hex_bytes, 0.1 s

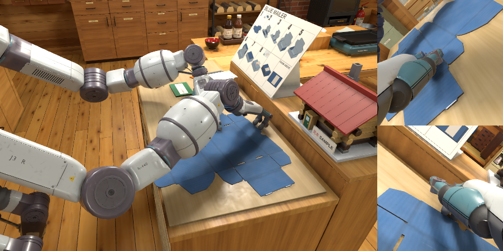R 217 603 826, 10 99 5, 90 -11 42, 0, tips 83 118 98, 33 101 130, 6 107 138. L 63 617 949, 12 99 0, -29 3 96, 36, tips 72 -128 91, 38 -177 119, 7 -190 125. Base. Camera 1388, 0 57 82, 100 1 0

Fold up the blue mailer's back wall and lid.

8007F47F9800800800FFF800800800800800800800800800800800800800800800B9C800800800800800800800800800800800800
